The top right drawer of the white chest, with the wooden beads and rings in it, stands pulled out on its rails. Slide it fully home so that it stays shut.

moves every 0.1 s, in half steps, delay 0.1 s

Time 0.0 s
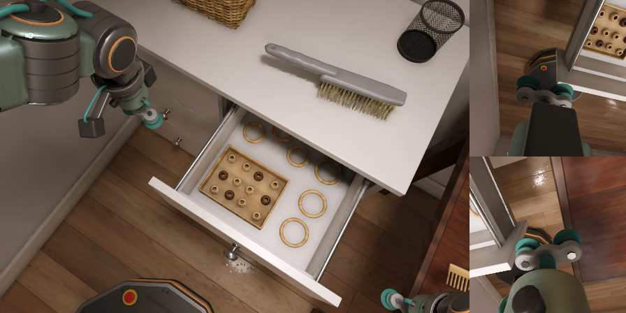C571 R568644233500600500585500447040e536543179 L457625313500600500585500447040e408537259

hold
L499500496
L498498488499502498500
L498496477499504498500
L496496465499506496500
L496498453499508496500
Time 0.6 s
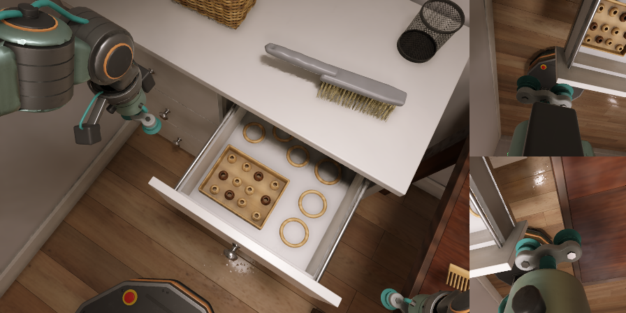C571 R568644234500600500585500447040e536543179 L457625308502600499583498444040e405535257

L495502438496510495500
L498510427497512492500
L498520416499516490500
L498532416498516488500
L502544421497514486500
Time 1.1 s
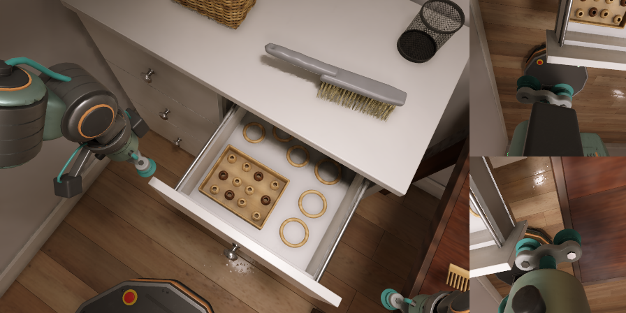C571 R568644233500600500585500447040e536543179 L456629288510600497575491435040e398530251

L507552430499512485500
L509556440500510483500
L512558445502508480500
L514558449501506478500
L516556454498504477500
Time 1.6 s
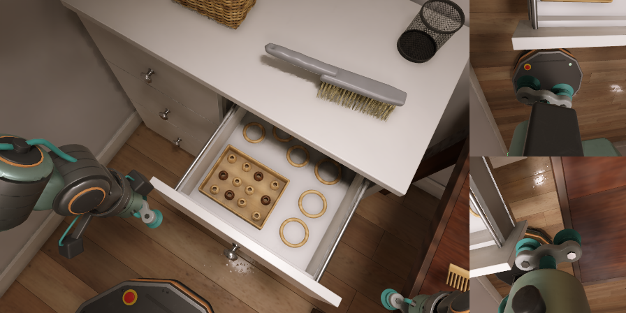C571 R568644233500600500585500447040e536543179 L459645271526597497566480428040e399532255

L520552459500500477500
L523550464502498474500
L522548467502496474500
L521544469500494475500
L520542474502492474500
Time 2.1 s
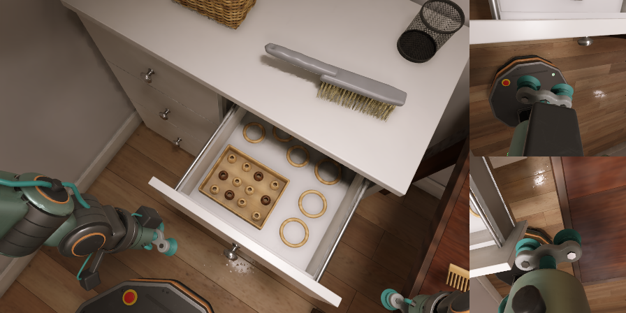C571 R568644233500600500585500447040e536543179 L464657262545589498562467429040e405539263

L522536479502488474500
L524532485503486473500
L524528490503484473500
L521526495503482473500
L521524499505482473500
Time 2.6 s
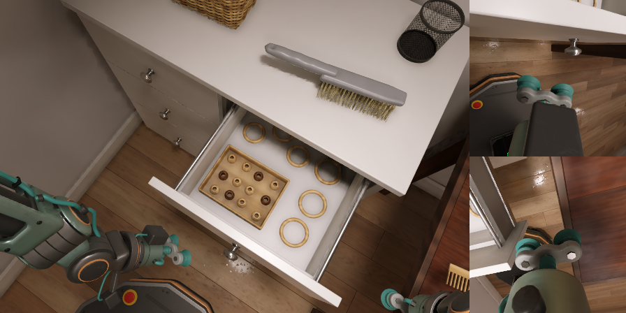C571 R568644233500600500585500447040e536543179 L471666257565576507561453436040e415552274

L520522502508480474500
L517518505508478476500
L515516507509476478500
L513516512509474478500
L511516513511474477500e511582538
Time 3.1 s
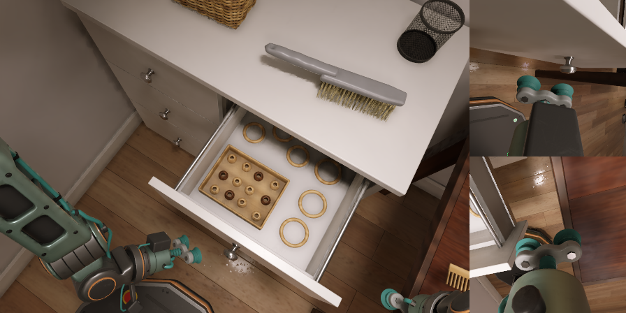C571 R568644233500600500585500447040e536543179 L476672259577557529562443446040e427571282

L510514516512474479500e479606560
L507512521514472478500e486602550
L503510522514470480500
L506504517517472481500
L503502516517474483500
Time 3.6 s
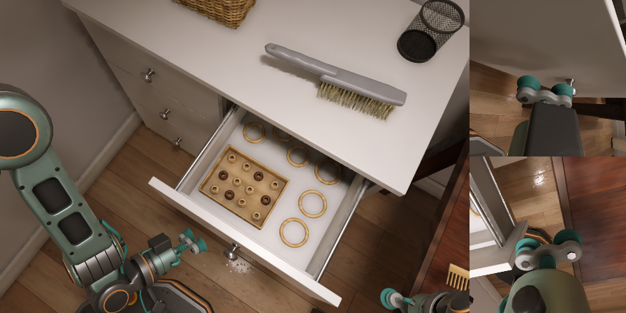C571 R568644234500600500585500447040e536543179 L477675264576539552563438454040e424593292

L501502515516476484500
L502500512512480487500
L503500509509484490500
L503500508507488491500
hold
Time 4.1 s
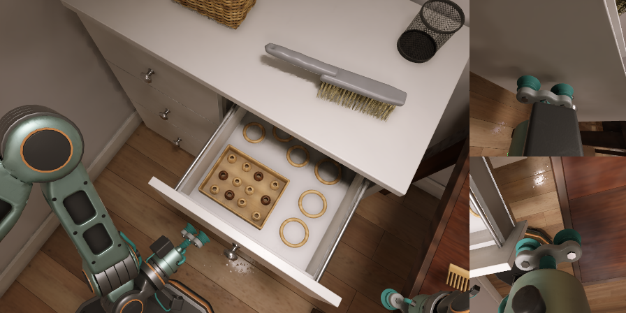C571 R568644234500600500585500447040e536543179 L478676267568522570564435459040e429606291

L499498503503496497500
L498498501502498499500
hold
hold
hold
L503500501
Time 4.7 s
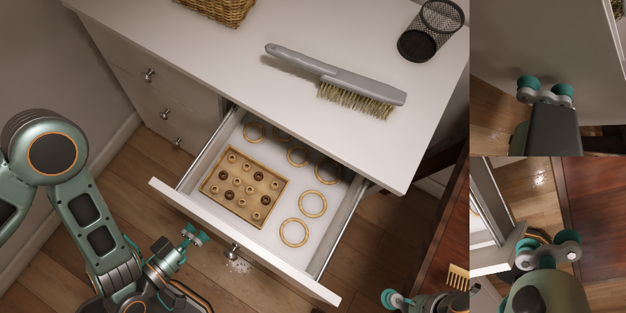C571 R568644233500600500585500447040e536543179 L478675267567521572564435459040e430607290

L504500505
L505500509
L505500509
L505498509
L505498509
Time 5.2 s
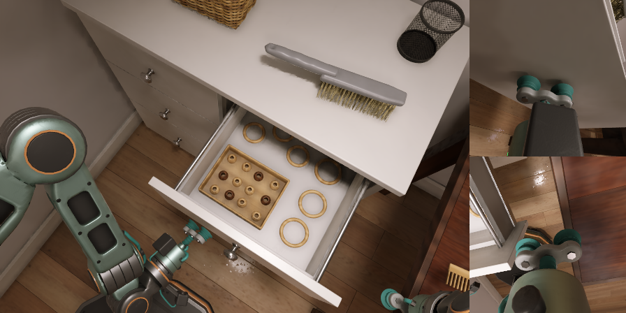C571 R568644234500600500585500447040e536543179 L479675269567520572564435459040e429606291

L505498509
L505500509
L505500509
L505500507
L505500509
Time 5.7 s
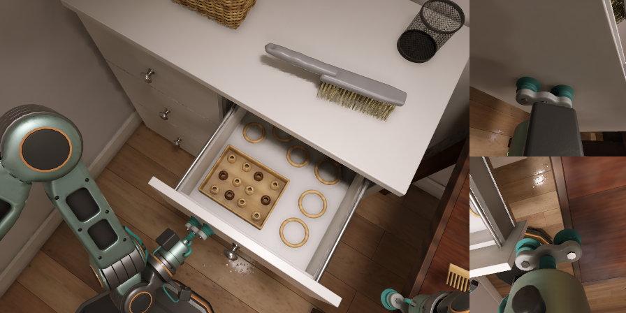C571 R568644233500600500585500447040e536543179 L481675272567520572564435459040e428605291

L506500511
L506500511
L507500513502498499500
L507498513503496497500
L507498513
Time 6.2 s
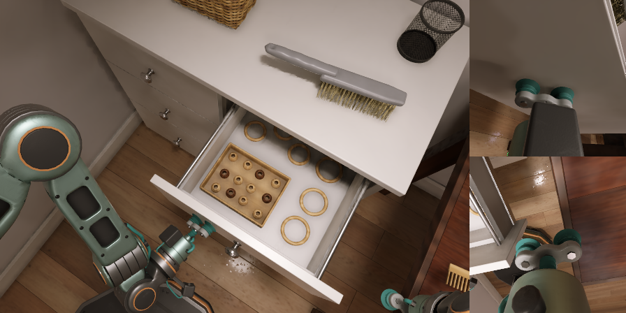C571 R568644233500600500585500447040e536543179 L482675274566519573564435459040e428605291

L507500513502498499500
L507500513504498499500
L507500513504496499500
L507500514
L507500514501498497500
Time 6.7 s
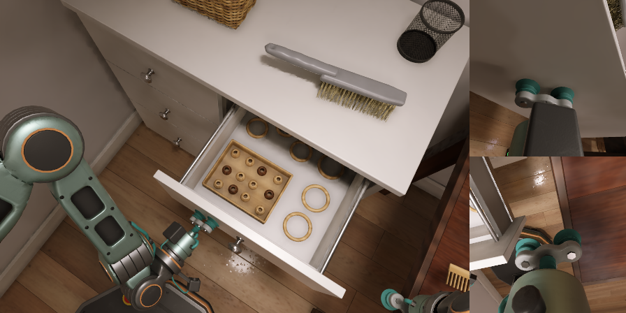C571 R568644233500600500585500447040e536543179 L484675276564516575564435459040e428606291

L507498513503498497500
L507500513
L507500513502498499500
L507500514502496499500
L507500514503496497500
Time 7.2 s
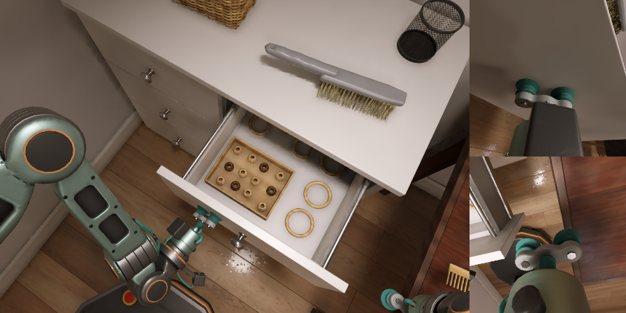C571 R568644233500600500585500447040e536543179 L485675279563514577564435459040e429607291

L507498514
L507500513502498499500
L507500513502498499500
L507500513502498499500
L507500513503498497500
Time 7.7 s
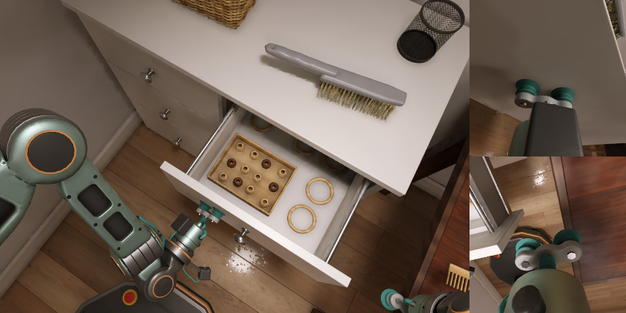C571 R568644233500600500585500447040e536543179 L487675282561511579564435459040e429607291

L507500513503498497500
L507502513502498499500
L507502513502496499500
L507502513
L508502512504498499500
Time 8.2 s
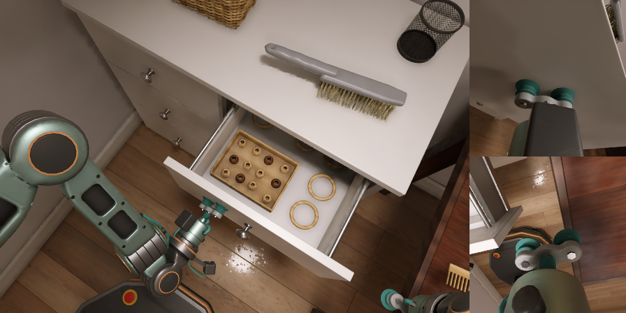C571 R568644233500600500585500447040e536543179 L488675284559508580564435459040e429609291

L509500514503498497500
L509500514503498497500
L508500512
L508500512502498499500
L508500512504496499500
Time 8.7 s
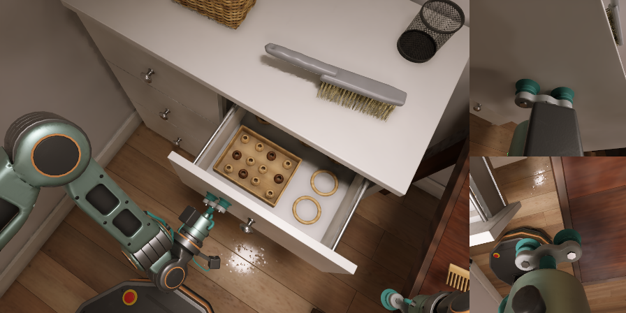C571 R568644233500600500585500447040e536543179 L490675287557505582564435459040e430609290

L508500512
L508500512501498497500
L508500512503496497500
L508500512
L508502512502498499500
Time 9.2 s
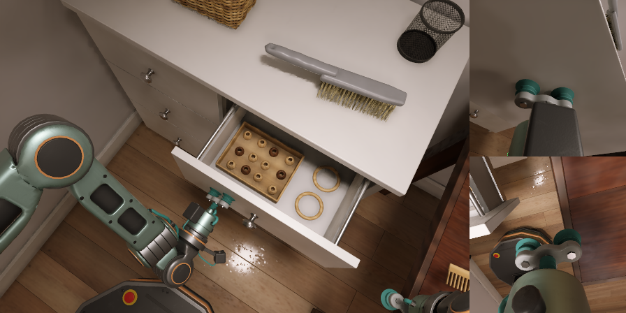C571 R568644233500600500585500447040e536543179 L492675290555502583564435459040e430610290

L508502512504496499500
L508502512
L507500513
L507500513
L507500513
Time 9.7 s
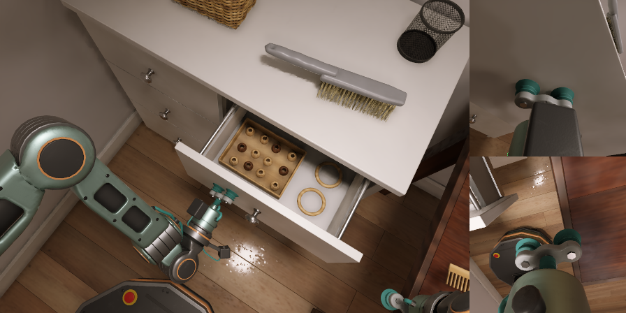C571 R568644233500600500585500447040e536543179 L494675292554500584564435459040e431611290

L507500513
L507500514
L509500514
L507500513
L507500513
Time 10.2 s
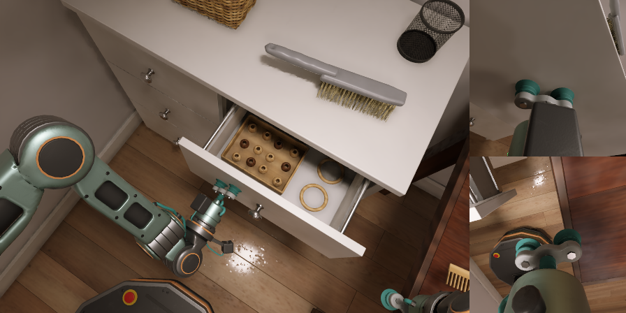C571 R568644233500600500585500447040e536543179 L495675295554500584564435459040e430611290

L507500513
L507500513
L507500513
L508500512
L508500512
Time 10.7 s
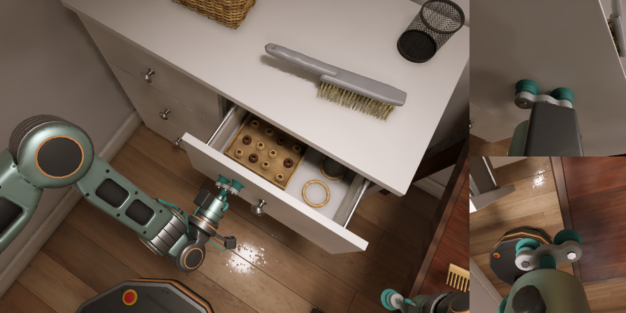C571 R568644233500600500585500447040e536543179 L497675297554500584564435459040e430611290

L507500513
L507500514
L507500514
L507500513
L507500513
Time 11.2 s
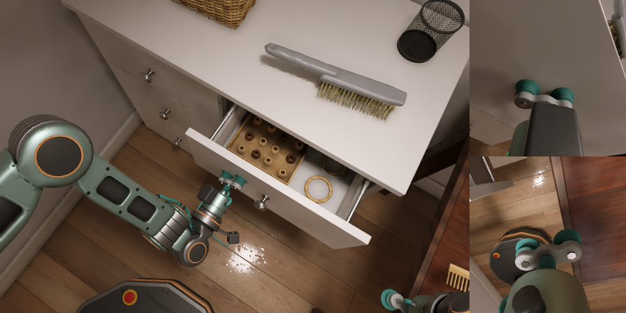C571 R568644233500600500585500447040e536543179 L498675300554500584564435459040e430611291

L507500513
L507500513
L507500514
L507500514
L507500513
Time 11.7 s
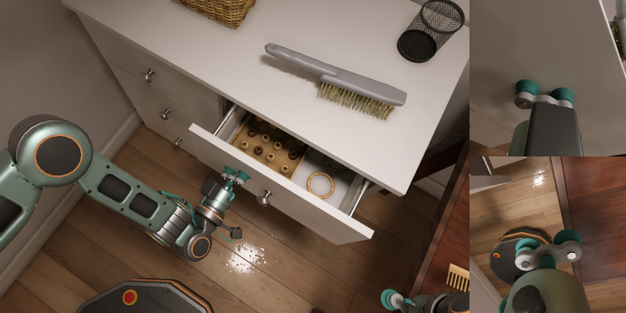C571 R568644233500600500585500447040e536543179 L500675303554500584564435459040e429611291

L507500513
L507502513
L507502513
L507500513
L507500514
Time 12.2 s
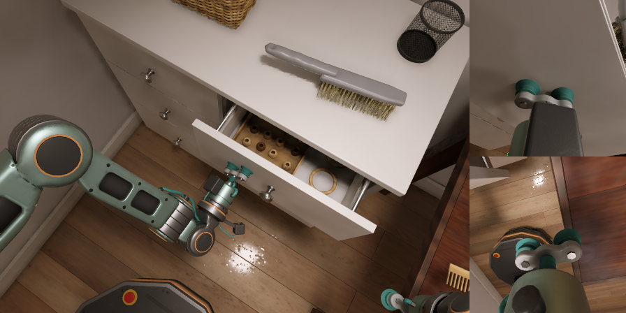C571 R568644233500600500585500447040e536543179 L502675305554500584564435459040e429612291

L509500514
L507500513
L507500513
L507500513
L508500512
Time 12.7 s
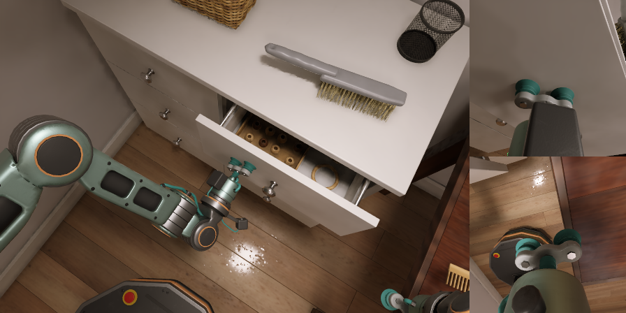C571 R568644233500600500585500447040e536543179 L503675308554500584564435459040e429612291

L508502512
L508502512
L508502512
L507500513
L506500511
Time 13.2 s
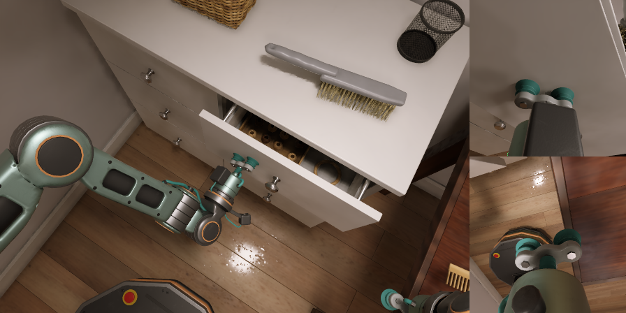C571 R568644233500600500585500447040e536543179 L505675311554500584564435459040e429612291

L507500513
L508500512
L508500512
L508500512
L508500512
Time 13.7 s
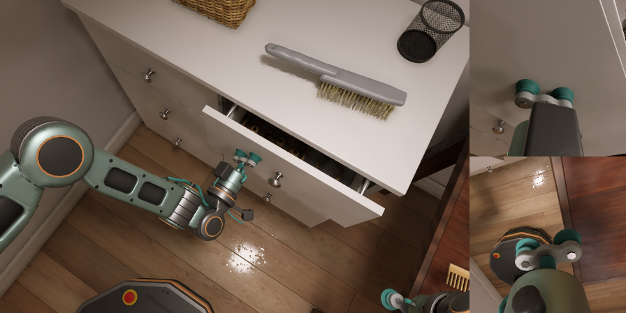C571 R568644233500600500585500447040e536543179 L507675313554500584564435459040e429613291

L506500511
L506500511
L508500512
L508498512
L508498512
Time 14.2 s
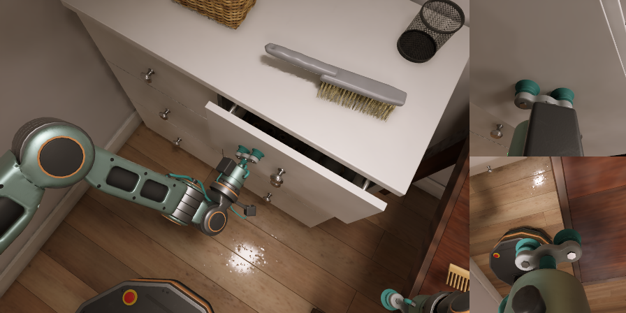C571 R568644233500600500585500447040e536543179 L508675316554500584564435459040e429613291

L508500512
L506500511
L506500511
L507500513
L508500512
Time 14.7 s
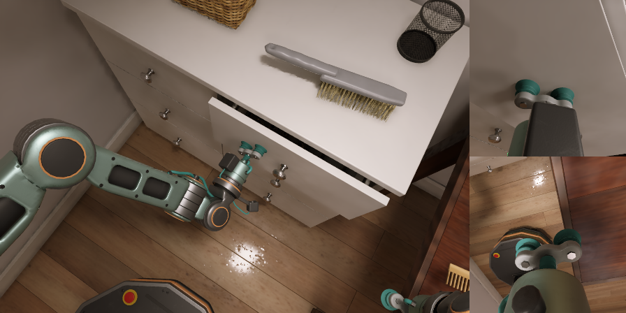C571 R568644233500600500585500447040e536543179 L510675318554500584564435459040e430614291

L509500514
L508500512
L507500513
L507500513
L507500513
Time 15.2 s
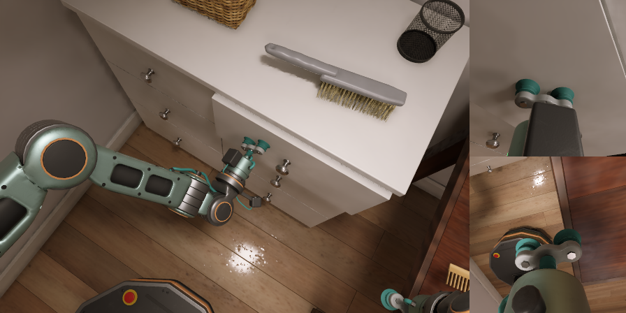C571 R568644233500600500585500447040e536543179 L512675321554500584564435459040e430615290

L506500511
L506500511
L506500511
L505500509
L505500507
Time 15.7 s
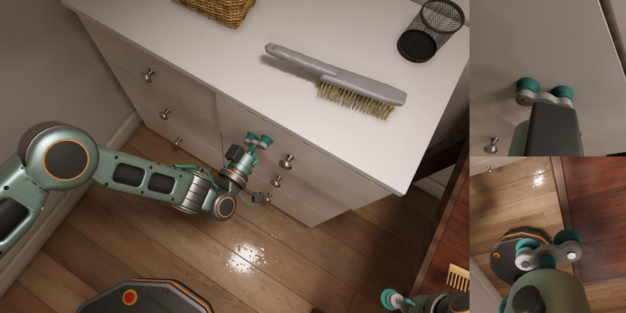C571 R568644233500600500585500447040e536543179 L513675323554500584564435459040e430615290

L503500503
L503498503
L503498503
L501500504
L501500504
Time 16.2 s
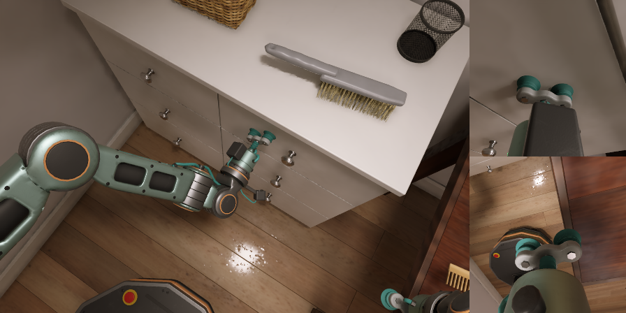C571 R568644233500600500585500447040e536543179 L514675324554500584564435459040e430616290

L504500505
L504500505
L502500506
L502500506
L502500506
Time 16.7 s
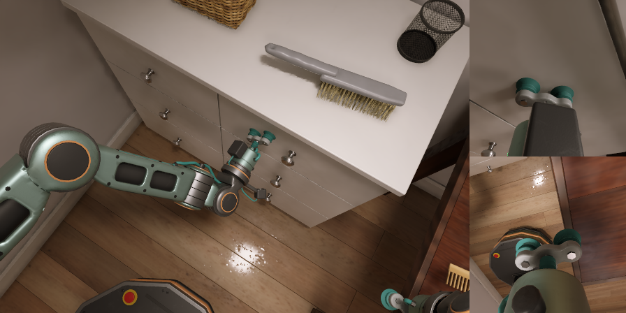C571 R568644233500600500585500447040e536543179 L515675325554500584564435459040e430616290

L503500508
L505500507
L505500507
L503500508
L503500508
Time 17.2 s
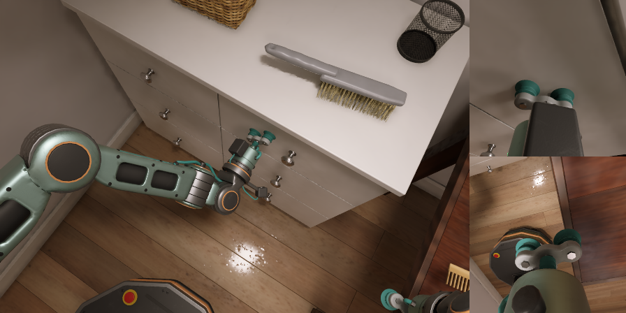C571 R568644233500600500585500447040e536543179 L515675326554500584564435459040e431617290

L503500509
L505500509
L506498511
L507498513
L507498514
L510498516
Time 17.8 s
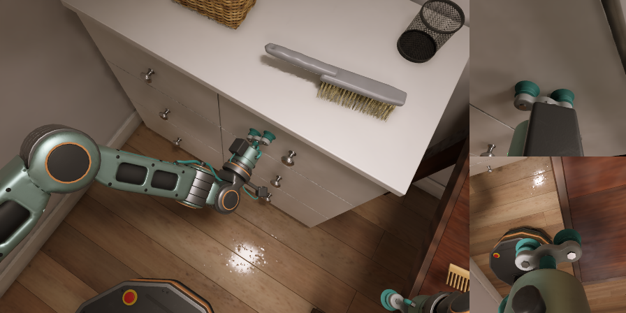C571 R568644233500600500585500447040e536543179 L515675327554500584564435459040e431617290

L510498518
L501502502500500500500
L501500502
hold
hold
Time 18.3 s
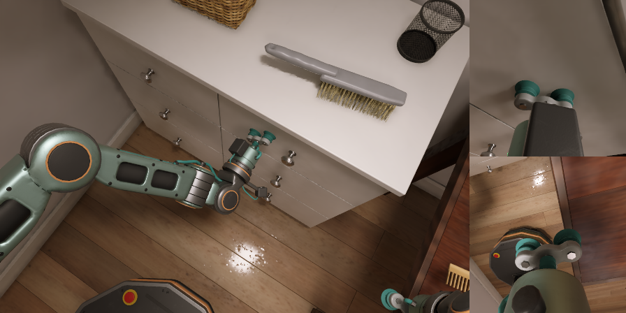C571 R568644233500600500585500447040e536543179 L515675326554500584564435459040e431616290

hold
hold
L497498499501498497500
L494498494
L490498484
L486496477
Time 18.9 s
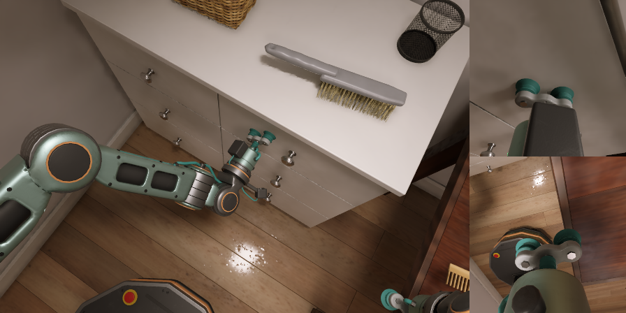C571 R568644233500600500585500447040e536543179 L514675325554499584564435459040e431616290

L480498467
L474500456
L470500449
L465498449
L464500447
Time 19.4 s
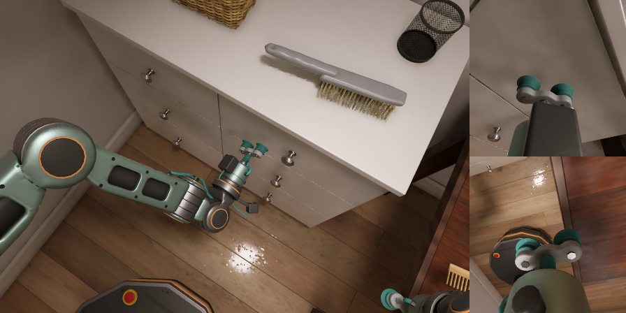C571 R568644234500600500585500447040e536543179 L509675315554499584564435459040e430613291

L464502447
L470500456
L477498464
L484500472
L487502481
